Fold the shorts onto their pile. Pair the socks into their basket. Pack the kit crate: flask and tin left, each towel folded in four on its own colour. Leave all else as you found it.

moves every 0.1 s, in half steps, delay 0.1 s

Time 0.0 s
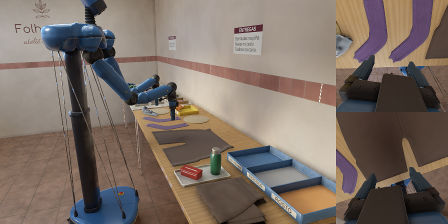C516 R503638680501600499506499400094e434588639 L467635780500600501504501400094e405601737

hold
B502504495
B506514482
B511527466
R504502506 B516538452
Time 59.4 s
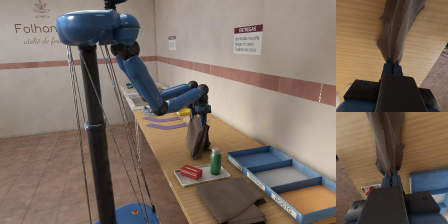C516 R551633620503600502596496529009e484589577 L539632659503600501404503472009e460588658

R494466500503500492500 L494466498503500492500
R492464499503500492500 L494464498503500492500
R490464499503500492500 L494464498503502492500
R492464499503500492500 L496464498503502492500
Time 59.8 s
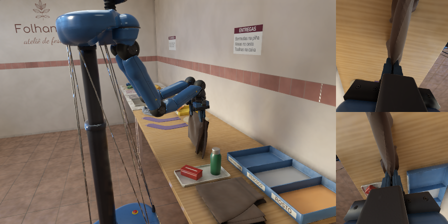C516 R549625620510599504595490529009e481590576 L538624659509600503404510472009e457589657

R492468497503500490500 L494466498503500490500
R492468497503500490500 L490466497503500490500
R490464497503500490500 L488466499503500490500
R488462497503500488500 L488464497503500488500
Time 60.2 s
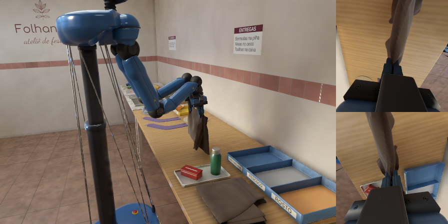C516 R548618619517598506594482529009e479591575 L536617658516599505405517473009e455590657

R484462497503500486500 L486464495505500486500
R482460497505500484500 L484462497505500484500
R482460495505500484500 L480460497505500484500
R480462493505500484500 L478462495505500484500
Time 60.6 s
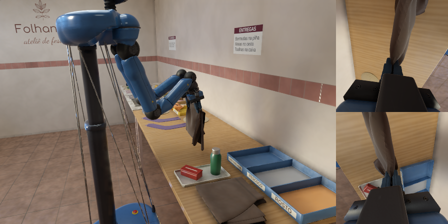C516 R545610619527596509592471528009e474593573 L533609658527596508408528474009e450592656

R480462493505500482500 L478464495505500484500
R482462493503500484500 L482462495505500484500
R484462493503500484500 L484460493505500484500
R484464495505500484500 L484464495505500484500
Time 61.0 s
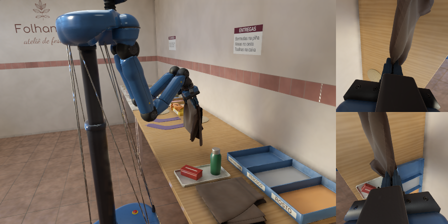C516 R540600617540591513587458527009e468595570 L528600656540591512413542475009e443595655

R484466495505500484500 L482468495505500484500
R482470495503500486500 L484470495503500486500
R482472497503500488500 L486472497503500488500
R486478497503500488500 L488476497503500490500
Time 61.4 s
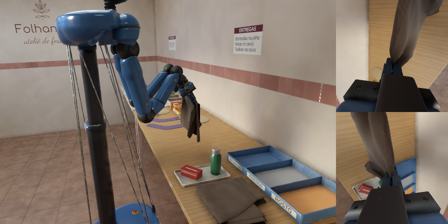C516 R537594616549586515582449526009e465596568 L525594655548586514417550476008e439596655

R490484495503500490500 L490482497503500490500
R494490498 L496490500
L498496500
hold
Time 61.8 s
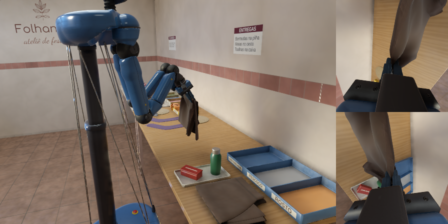C516 R535591616553583517579444525009e462597567 L523591655553583515420555477008e436596655

hold
hold
hold
hold
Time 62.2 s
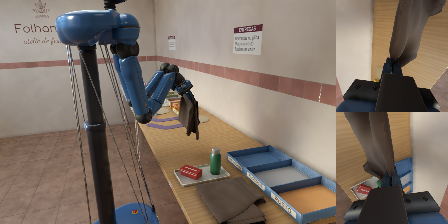C516 R535591616553583517579445525009e462597567 L524591655553584515420555477008e436596655

hold
hold
L500498500
hold
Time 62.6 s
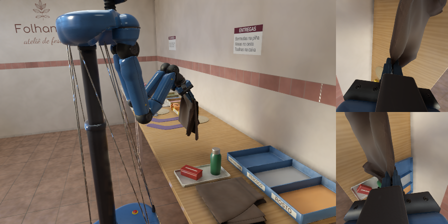C516 R535591616553583517579445525009e462597567 L523591655553584515420555477008e436596655

hold
hold
hold
hold
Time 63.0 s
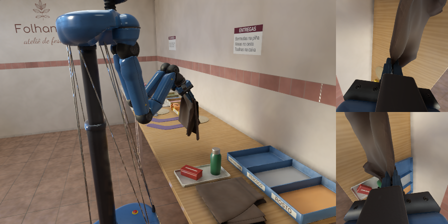C516 R535591616553583517579445525009e462597567 L524591655553584515420555477008e436596655

hold
hold
hold
hold
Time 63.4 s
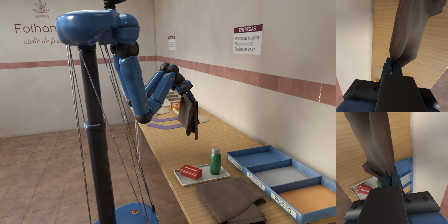C516 R535591616553583517579445525009e462597567 L524591655553584515420555477008e436596655

hold
hold
hold
hold
hold
